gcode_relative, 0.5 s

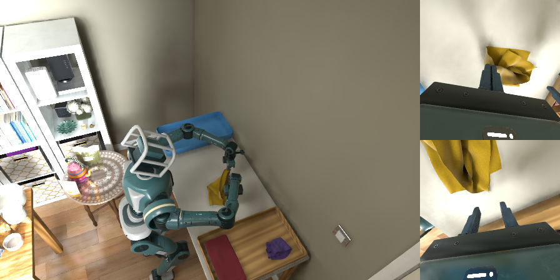R 501 -110 873, -2 -3 -100, 97 -24 -1, 44. L 563 93 910, 0 0 -100, -21 -98 0, 2. Base. Camera -37 -936 2451, 27 62 -73, 93 -36 4

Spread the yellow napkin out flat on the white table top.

T1 G91 G1 X38.9 Y28.8 Z-16.8 A0.9 B-0.5 C-18.5 S43.6
T2 G91 G1 X0.6 Y34.7 Z-4.8 A-0.2 B-0.2 C-17.3 S0.6
